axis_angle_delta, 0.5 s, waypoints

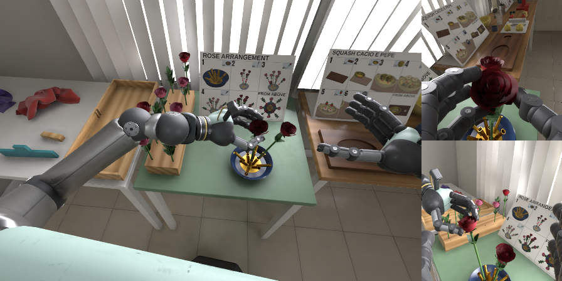R 461 -217 408, 54 84 -7, 84 -52 14, 126, tips 0 -75 145, 23 74 147, 0 74 147, -23 74 147. L 498 -43 318, 44 -84 -32, -90 -38 -22, 41, tips 0 30 145, 23 -20 146, 0 -29 146, -23 -7 146. Base. Camera 126 13 738, 59 11 -80, 18 -98 0

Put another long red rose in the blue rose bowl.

right position: 0.0 0.0 0.0; rotation: -0.48 -0.87 0.05 0.1
left position: 0.2 -0.1 -1.2; gripper: 2.7; thumb: 0.0 -0.6 -0.1; index: 0.0 0.5 -0.1; middle: 0.0 0.4 -0.1; ring: 0.0 0.2 -0.1
